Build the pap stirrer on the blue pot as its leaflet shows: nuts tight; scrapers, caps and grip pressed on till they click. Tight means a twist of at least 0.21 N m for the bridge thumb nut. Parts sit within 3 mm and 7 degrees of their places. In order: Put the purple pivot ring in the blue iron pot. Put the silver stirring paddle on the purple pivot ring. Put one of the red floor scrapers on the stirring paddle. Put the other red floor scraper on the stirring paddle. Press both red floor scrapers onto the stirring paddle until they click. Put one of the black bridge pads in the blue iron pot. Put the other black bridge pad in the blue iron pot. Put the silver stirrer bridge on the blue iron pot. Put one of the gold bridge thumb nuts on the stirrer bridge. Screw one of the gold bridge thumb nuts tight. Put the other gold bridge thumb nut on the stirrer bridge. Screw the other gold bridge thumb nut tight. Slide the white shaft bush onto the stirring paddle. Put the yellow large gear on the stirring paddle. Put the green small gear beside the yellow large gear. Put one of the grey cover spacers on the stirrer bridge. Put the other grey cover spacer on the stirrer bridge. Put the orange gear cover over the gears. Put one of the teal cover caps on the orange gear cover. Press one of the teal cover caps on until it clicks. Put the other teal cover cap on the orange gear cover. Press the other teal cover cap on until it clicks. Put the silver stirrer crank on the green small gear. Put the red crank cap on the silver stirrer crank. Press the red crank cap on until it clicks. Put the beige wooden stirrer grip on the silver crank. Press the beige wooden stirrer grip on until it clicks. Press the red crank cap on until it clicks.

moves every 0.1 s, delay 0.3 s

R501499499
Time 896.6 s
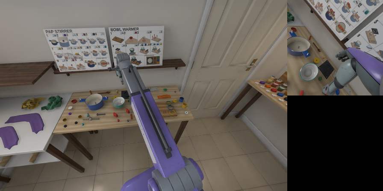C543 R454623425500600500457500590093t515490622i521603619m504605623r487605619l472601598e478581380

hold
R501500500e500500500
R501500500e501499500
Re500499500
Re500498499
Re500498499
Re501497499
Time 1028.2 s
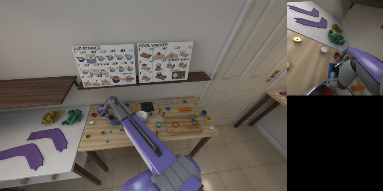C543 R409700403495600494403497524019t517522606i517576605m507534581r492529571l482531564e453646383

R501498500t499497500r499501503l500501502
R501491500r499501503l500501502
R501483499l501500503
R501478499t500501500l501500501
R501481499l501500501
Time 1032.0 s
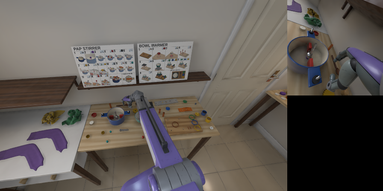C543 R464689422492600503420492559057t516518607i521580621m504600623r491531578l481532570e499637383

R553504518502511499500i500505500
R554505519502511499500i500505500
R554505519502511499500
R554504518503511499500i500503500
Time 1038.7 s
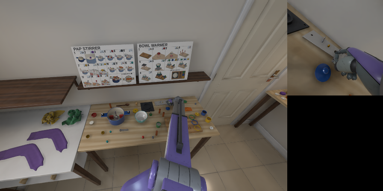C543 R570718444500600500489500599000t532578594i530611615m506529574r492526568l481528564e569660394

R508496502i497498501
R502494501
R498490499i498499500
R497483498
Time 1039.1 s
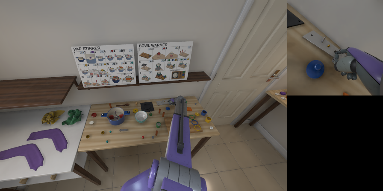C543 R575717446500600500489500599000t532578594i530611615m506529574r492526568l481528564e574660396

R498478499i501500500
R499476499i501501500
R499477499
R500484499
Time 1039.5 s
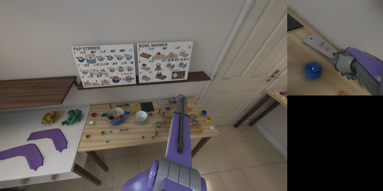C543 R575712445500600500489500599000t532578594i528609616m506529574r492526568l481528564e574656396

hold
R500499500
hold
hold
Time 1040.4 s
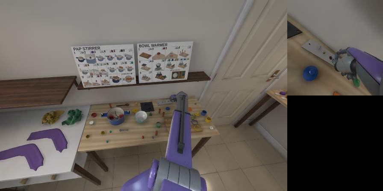C543 R575705445500600500489500599000t532575598i528610616m506529575r492526568l481528564e573649395

Rt490463498i496498500m500504505l501501502
Rm500502503r500501502l501501501
Ri499500500r500501502l501501501
Rt499499499i500499501l500502503
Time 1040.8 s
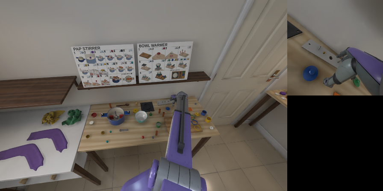C543 R575705445500600500489500599051t519503625i517604618m506535585r491530576l482530568e573649395

Rt500504500i500495502
Rt500508500i500492503
Rt500510500i500490503
Rt499510499i499491501
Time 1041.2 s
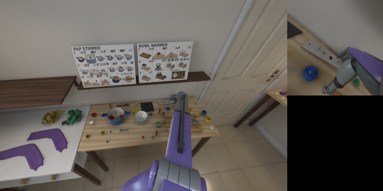C543 R575705445500600500489500599063t515491622i516603619m506536587r491531578l482531570e573649395

Rt499510494i499490494
Rt500511488i500490489
Rt501509486i501490484
Rt501505491i501495491
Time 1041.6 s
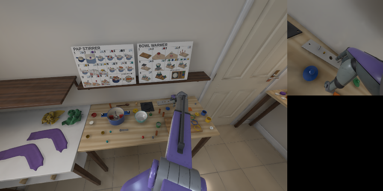C543 R575705445500600500489500599046t515503622i515591622m506536587r491531579l481532571e573649395

Rt501506495i501496494
Rt500503499i500498500r500500499
Rt500509498i501491498m500499497r500499497l501500498
Rt500502499i500499499m499500500r500500499l501501500
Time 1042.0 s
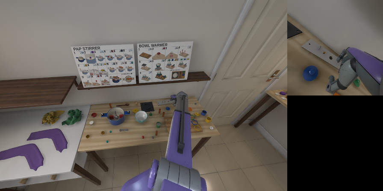C543 R575705445500600500489500599030t516514608i516580607m506536587r491531579l481532571e573649395

Rt500505499i500496499m500500499r500500498l501500499
Rt500498500i499503500m500501501r500501501l500500502
Ri500502500
hold
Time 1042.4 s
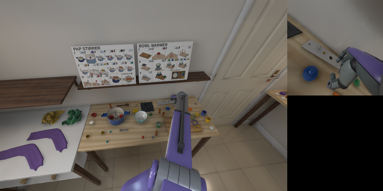C543 R575705445500600500489500599021t516520606i517575606m506536586r491531577l482532569e573649395

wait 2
Ri504495503m500498503
Rm499505509
Ri503495503m499507510
Ri501495503m499508510
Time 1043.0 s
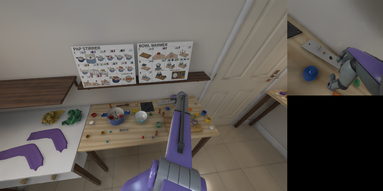C543 R575705445500600500489500599024t516519606i517577606m506536586r491532579l481532571e573649395

Ri500495502m499508509
Ri500494502m500509509
Ri500494502m499510508
Ri500494502m498510508
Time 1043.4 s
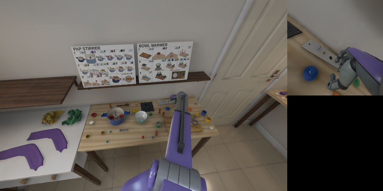C543 R575705445500600500489500599024t516519606i520571610m505543598r491532579l481532571e573649395

Ri500497502m500511507
Ri500501502m500512506
Ri500503503m501512506
Ri500504503m500513505
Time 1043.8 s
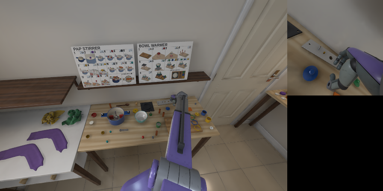C543 R575705445500600500489500599026t516519606i520563613m504555609r491532579l481532571e573649395

R500497500i500504503m500513504
R500489500i500504502m500513503
R499481501i500504502m500514502
R496479506503497499500i500505502m500511502
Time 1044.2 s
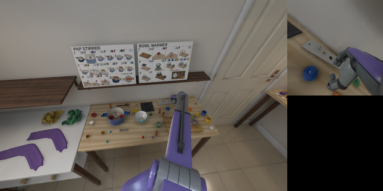C543 R575705445500600500489500599035t516518606i520567616m504571616r491532579l481532571e573649395

R492483513506495498500i500504502m500508502
R488493520509493498500i500504502m500506502
R486502524510491498500i500504502m500505502
R489506521509492498500i500505501m500505501
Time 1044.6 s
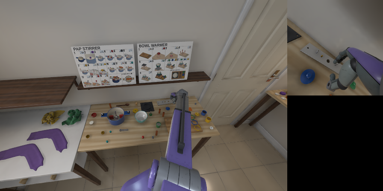C543 R574698447501600502486498599046t516518606i520572619m504587619r491532579l481532571e573644396

R492505514507495499500i500505501m500505501
R495502506504497500500i500505501m500505501
R498500502502499500500i500504501m500504501
Ri500504501m500504501
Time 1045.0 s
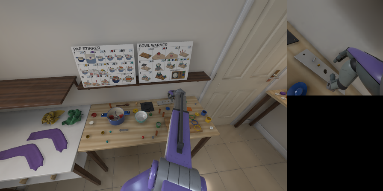C543 R569698457503599515475486596052t516518606i520578621m504593621r491532579l481532571e571646400

Ri500505501m500503501
Ri500505500
Ri500506500
Ri500507500
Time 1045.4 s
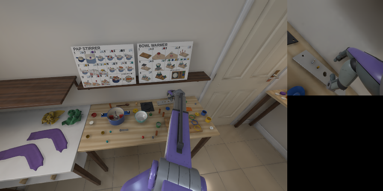C543 R568699458503598518474484595058t516518606i520583622m504599623r491532579l481532571e570648401

hold
Ri500507499
R500500499i501507498
R500507499
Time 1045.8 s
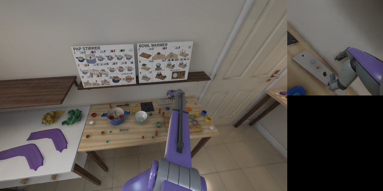C543 R568699458503598518474484595063t516518606i520592622m504600623r491532579l481532571e570648401

R500515499
R500524499
R500530499500499500500
R500530499
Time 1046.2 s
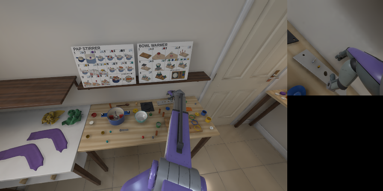C543 R568701458503598517474484595066t516518606i521599621m504600623r491532579l481532571e570649401

R500524499
R500516499
R499512499
R499506499
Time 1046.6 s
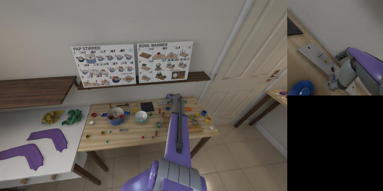C543 R568713458502598517473484595066t516518606i521599620m504600623r491532579l481532571e571659401

hold
R500499500
hold
Ri500495501m500495500
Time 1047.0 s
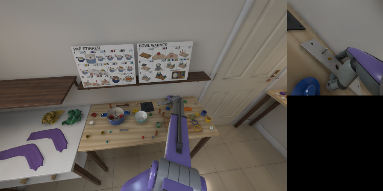C543 R568717458502598517473484595066t516518606i521599620m504600623r491532579l481532571e570664401

Ri500487503m500485501
Ri500485503m500485500
Ri500485502m499485500
Ri500485501m499485499
Ri500485501m499485498
Ri500485500m500485498
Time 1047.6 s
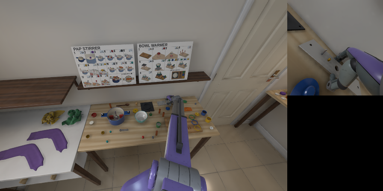C543 R568717458502598518473484595057t516518607i521590623m504589624r491532579l481532571e570664401

Ri500485500
Rm500488498
Rt500504498i500487500
hold
hold
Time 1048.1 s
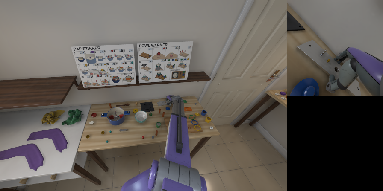C543 R568717458503598518473484595055t516515607i522585623m503584623r491532579l481532571e570664401

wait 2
R500501498
R500499498
R500498499
R500495499
R500491499
R500488499
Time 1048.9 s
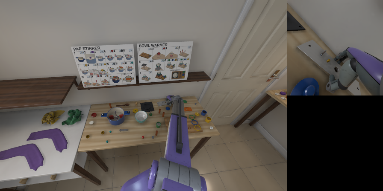C543 R568717458503598517473484595054t517515607i522585623m503584623r491532579l481532571e570663401

R499484499
R499480499
R500482499
R501487499
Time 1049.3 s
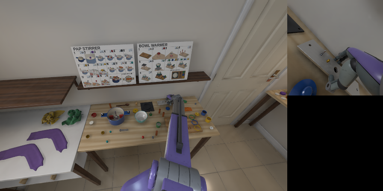C543 R568713458503598517473484595054t518515608i522584623m503583623r491532579l481532571e570661401

R500493499
R500496499
hold
hold
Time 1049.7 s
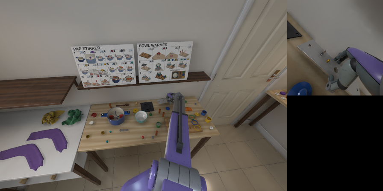C543 R568708458503598517473484595054t518515608i522584623m503583623r491532579l481532571e570656400

R500486499
R499473499
R493467496500498500500
R484471492500496500500
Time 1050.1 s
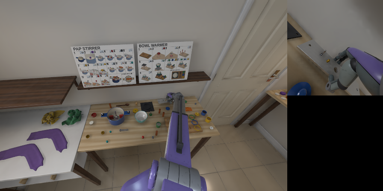C543 R568707458502598517473484595054t518515608i522584623m503583623r491532579l481532571e570655400

R474480489500493500500
R467489486500491500500
R463494485500490500500
R463495484500490500500
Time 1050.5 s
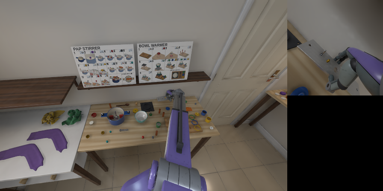C543 R564695456502598517470484594054t518515608i522584623m503583623r491532579l481532571e568646399

R464495483500490500500
R464495483500490500500
R464495483500490500500
R464495483500489500500
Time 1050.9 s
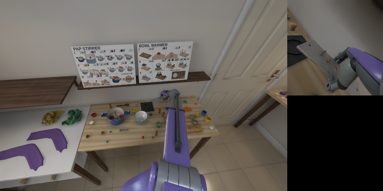C543 R548693449500598517456484589054t518515608i522584623m503583623r491532579l481532571e559643394

R465495482500489500500
R465495482500490500500
R464494482500490501500
R465494482500490501500
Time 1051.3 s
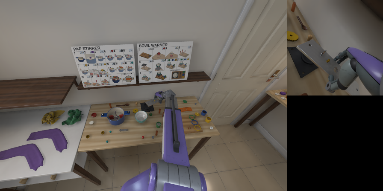C543 R533692443498598517443485581054t518515608i522584623m503583623r491532579l481532571e550642390

R466495481499490500500
R466495481499490500500
R466495480500489500500
R467495480500490500500
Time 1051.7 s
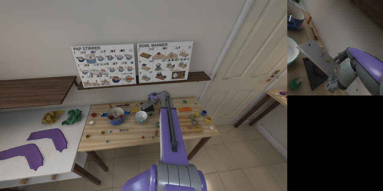C543 R518690435495598517432484572054t518515608i522584623m503583623r491532579l481532571e541640385

R467495480500490500500
R466495479500489501500
R467496478500489501500
R468496478500490500500
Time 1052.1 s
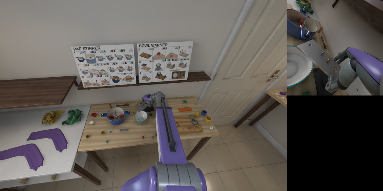C543 R504689427494599516422485561054t518515608i522584623m503583623r491532579l481532571e532639381

R468495477500490500500
R468495477500489500500
R468495477499489500500
R468495477499489500500
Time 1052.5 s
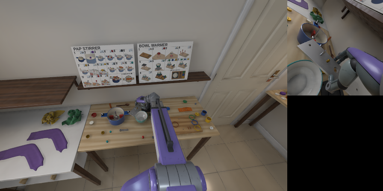C543 R490688418492599515414485549054t518515608i522584623m503583623r491532579l481532571e522638376

R468495476500489501500
R468496476500489501500
R469496477500489500500
R469495477500489500500
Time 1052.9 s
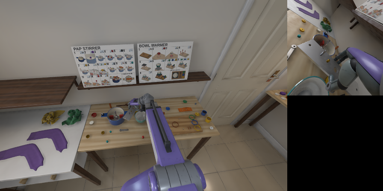C543 R476686409490599513407486534054t518515608i522584623m503583623r491532579l481532571e513636372

R470495476500489501500
R470496475500489501500
R470497474500489500500
R471497475500489500500
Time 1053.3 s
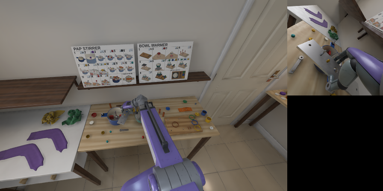C543 R462685399488599511403486519054t518515608i522584623m503583623r491532579l481532571e503635368

R471497475500488500500
R472498475500488501500
R471498474500488501500
R471499474500488500500
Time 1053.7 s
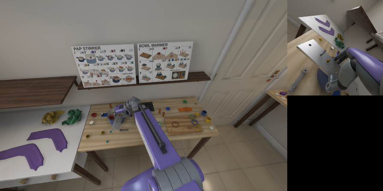C543 R449685388487599510401487503054t518515608i522584623m503583623r491532579l481532571e494634363

R472498474499488500500
R472498473499487500500
R472499473500487501500
R473500473500487501500
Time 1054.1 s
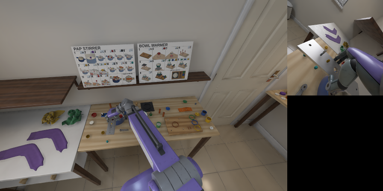C543 R436685377486599507402487486054t518515608i522584623m503583623r491532579l481532571e483634360

R473504473500487501500
R474507474500488500500
R475511475500488500500
R476515475500488501500
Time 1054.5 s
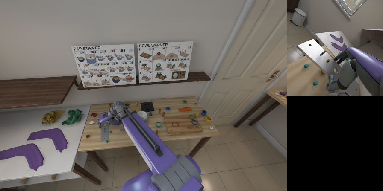C543 R424685366485599504406487467054t518515608i522584623m503583623r491532579l481532571e472635356

R477518476500488501500
R479519479500489500500
R486522485500492500500
R492524491
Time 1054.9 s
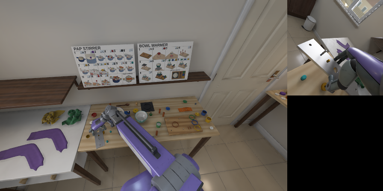C543 R413692355484599502414487451054t518515608i522584623m503583623r491532579l481532571e461639352

R498524496500498501500
R500522499
R502514500
R502504500
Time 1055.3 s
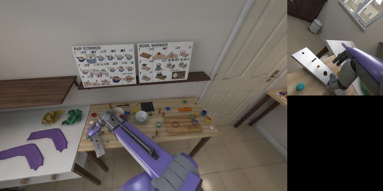C543 R407702349484599501419488443039t516519606i522573623m503574622r491532579l481532571e453647350

hold
hold
hold
hold
R502499500
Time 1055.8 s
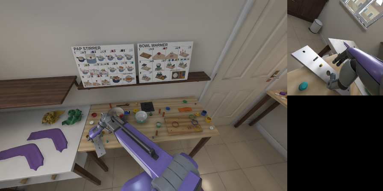C543 R407707349484599501419487442038t516520606i522572623m503573622r491532579l481532571e452653351

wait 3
R502507501
R502516501499501500500
R501519501
R501516500
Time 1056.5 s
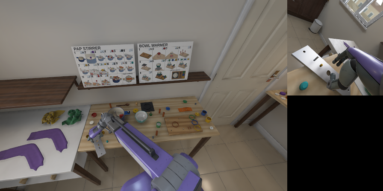C543 R407707349484599501419487442038t516520606i522572623m503573622r491532579l481532571e452653350

R501511499
R501508500
hold
hold
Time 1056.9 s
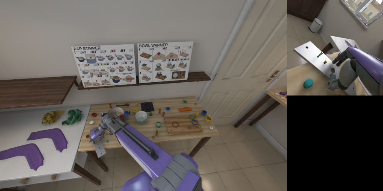C543 R408714349484599500419487443038t516520606i522572623m503573622r491532579l481532571e452659351

R500508500
hold
hold
Rt500498503i501504500m500502500
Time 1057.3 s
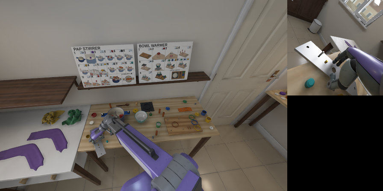C543 R407714350482598498419485443039t516520606i521573623m503573622r491532579l481532571e452660352

Rt501491510i502514500m500510502
Rt501481514i502523498m502521502
Rt500476512i502527496m503526501
Rt498480507i502521496m502522500
Rm502513499
Rt498478501
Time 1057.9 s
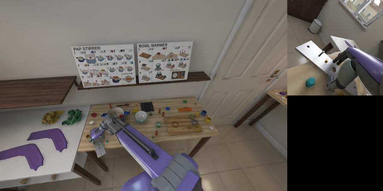C543 R407715350483598498419485443057t517511615i522583623m503583623r491532579l481532571e452661352

Rt498475499
Rt498470496
Rt498466494
Rt498463492
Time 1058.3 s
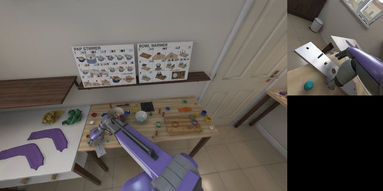C543 R407714349486599501419489443080t516509623i524604619m506605623r491532579l481532571e451658351

Rt498463490
R502510504t500469489
R501497502
R501487501t503496497
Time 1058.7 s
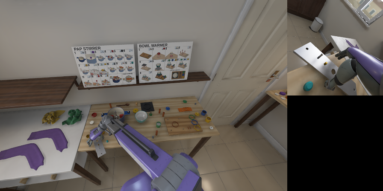C543 R407713349486599501418490443091t514499624i524604619m506605623r491532579l481532571e451658351

R501483500t502506502
R501484500t501516506
R501490500t502518507
Rt500512504
